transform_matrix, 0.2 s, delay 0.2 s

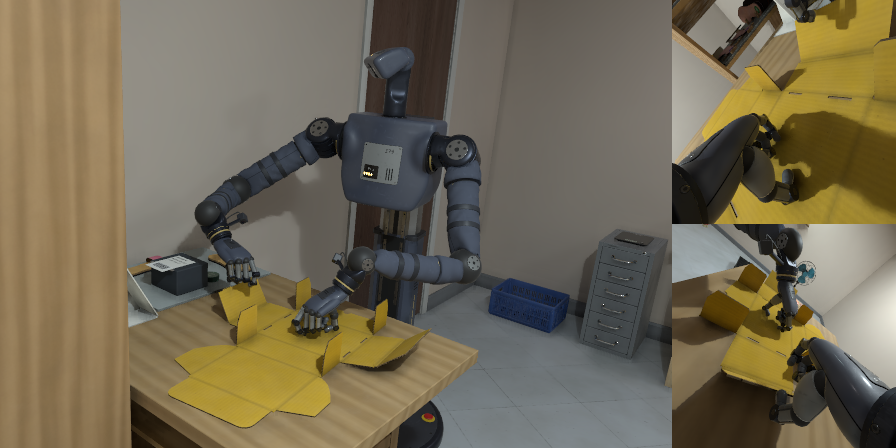R 543 -182 70, 5 17 -98, 24 95 17, 24, tips 16 21 105, 16 77 107, 6 43 75, -10 40 66, -22 39 60. L 547 48 -1, 1 0 -100, -80 60 -1, 29, tips 15 -17 106, 16 -78 107, 6 -43 74, -10 -40 66, -22 -39 59. Base. Camera 1723 668 661, -86 -43 -27, -46 88 7
right matrix: -0.969 0.242 0.048 0.543 0.246 0.955 0.168 -0.182 -0.005 0.174 -0.985 0.070; gripper: 0.024; thumb: 0.016 0.021 0.105; index: 0.016 0.077 0.107; middle: 0.006 0.043 0.075; ring: -0.010 0.040 0.066; little: -0.022 0.039 0.060
left matrix: -0.605 -0.796 0.010 0.547 -0.796 0.605 -0.001 0.048 -0.006 -0.009 -1.000 -0.001; gripper: 0.029; thumb: 0.015 -0.017 0.106; index: 0.016 -0.078 0.107; middle: 0.006 -0.043 0.074; ring: -0.010 -0.040 0.066; little: -0.022 -0.039 0.059
base: 0.000 0.000 0.000

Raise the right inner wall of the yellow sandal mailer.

right matrix: -0.859 0.506 0.074 0.553 0.511 0.850 0.126 -0.226 0.001 0.146 -0.989 0.031; gripper: 0.028; thumb: 0.015 0.017 0.106; index: 0.016 0.077 0.108; little: -0.021 0.039 0.059
left matrix: -0.602 -0.799 0.000 0.547 -0.799 0.602 0.000 0.048 0.000 0.000 -1.000 -0.017; gripper: 0.033; thumb: 0.020 -0.014 0.108; index: 0.016 -0.079 0.108; middle: 0.006 -0.043 0.075; little: -0.021 -0.039 0.060
base: 0.000 0.000 0.001
